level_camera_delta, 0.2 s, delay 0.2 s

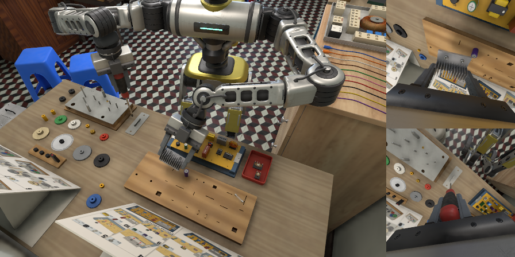R -242 485 584, 0 100 0, 91 0 40, 29. L -74 581 367, -46 79 -42, 85 26 -45, 69. Base. Camera 673, -2 77 64, 100 2 0

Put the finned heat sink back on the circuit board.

R500500500500500500471 L553504514506500484490 B500500500
